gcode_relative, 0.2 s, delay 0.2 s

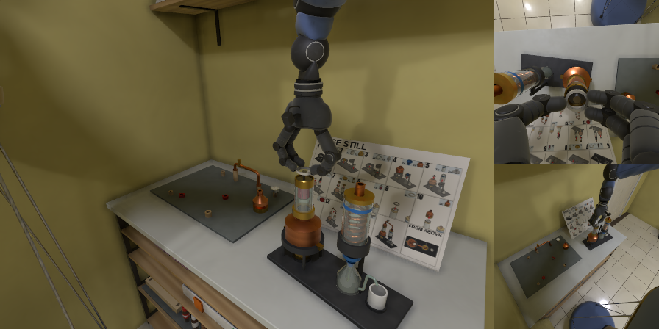R 617 -468 274, 0 0 -100, 11 99 0, 29, tips 0 -27 158, 15 25 160, -15 24 160. Base. Camera 102 -747 535, 68 62 -38, 65 -75 -5

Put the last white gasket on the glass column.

G91 G1 X-0.2 Y0.0 Z-2.5 A0.0 B0.0 C0.0 S14.5
